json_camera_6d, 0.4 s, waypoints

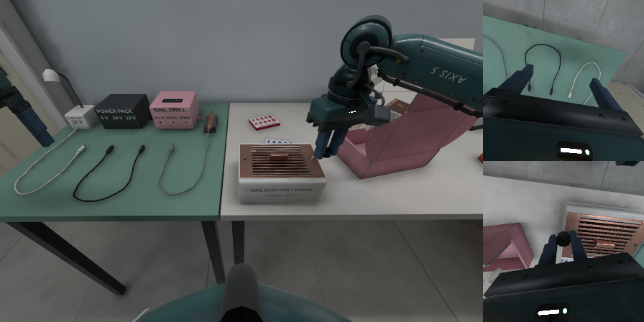R 187 -23 430, 1 74 67, -94 23 -24, 26. L -433 -41 370, 0 74 67, -100 0 0, 110. Base. Head 0 42. Camera 392, 0 -74 -67
{"right": {"position": [0.187, -0.023, 0.430], "rotation": [0.334, 0.631, -0.700, -0.942, 0.231, -0.242], "gripper": 0.026}, "left": {"position": [-0.433, -0.041, 0.370], "rotation": [0.002, 0.670, -0.742, -1.000, 0.001, -0.001], "gripper": 0.110}, "base": [0.000, 0.000, 0.000], "head": [0.000, 0.734]}

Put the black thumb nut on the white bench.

{"right": {"position": [0.213, 0.006, 0.414], "rotation": [0.136, 0.662, -0.737, -0.991, 0.095, -0.097], "gripper": 0.016}, "left": {"position": [-0.433, -0.041, 0.370], "rotation": [0.001, 0.670, -0.742, -1.000, 0.001, -0.001], "gripper": 0.110}, "base": [0.000, 0.000, 0.000], "head": [0.001, 0.734]}
